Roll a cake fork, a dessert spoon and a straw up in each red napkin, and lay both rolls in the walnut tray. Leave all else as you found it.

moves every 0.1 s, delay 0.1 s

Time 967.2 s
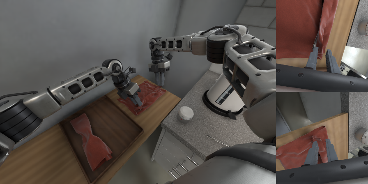C545 R531598365516592465567464435020e562528327 L498599330543590494567464435021e426552281 E478545

R492494508507500504500 L490494506506500506500
R491495506507499504504 L489495506505500506500
R492495505506499504500 L490496505504500506500
R494497505504500503497 L492497505503500505500
R496499504503500502500 L495499503502501503500
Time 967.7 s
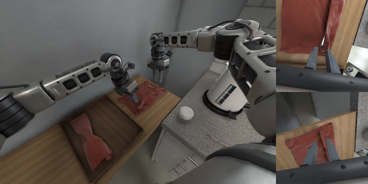C545 R527595369509597477569477432022e565525326 L493596333532595502570477432021e424547281 E478545

L497499502
R499500501500500501500 L499499501501500500500
hold
R500500500
hold
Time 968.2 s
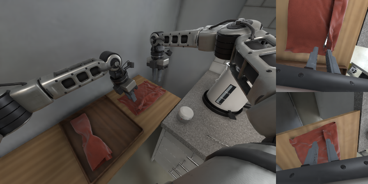C545 R526595370507597478570480431021e565525326 L492596334531595504570480432021e424547281 E478545

hold
R498500499500500501500 L501502501500500501503
R496501498499500503496 L501503503500500502495
R493503497498501505500 L502505504501501504500
R491504497498501507493 L503506505501501505493
R489505496498501509500 L505508505501500506500
R490506495497502510497 L504509506501500507500
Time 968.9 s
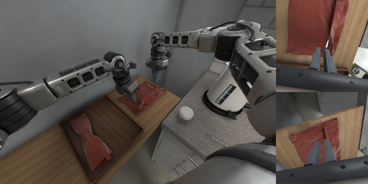C545 R522596368498597476571484431013e567527326 L493598336525597504571485431010e429546283 E478545

R491507494497501509500 L503510505501501506500
R492508494497501509500 L503510504501501505500
R493510494498501508500 L503509502501500504500
R494511496498501507500 L503509501501500503503
R496510497499500505500 L502507501500500502500
